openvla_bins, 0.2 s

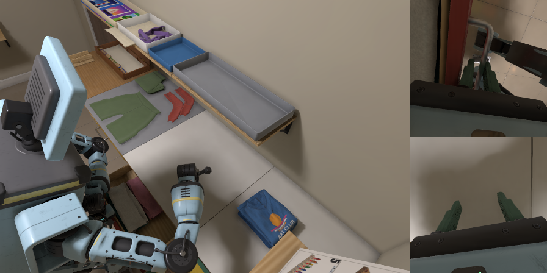R -51 244 1083, 8 50 86, 65 63 -43, 70. L -467 433 1115, 1 76 65, -76 43 -49, 18. Base. Camera 1831, 3 -66 -75

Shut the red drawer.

128 128 128 128 128 128 162 138 122 134 130 131 126 39 128 128 128
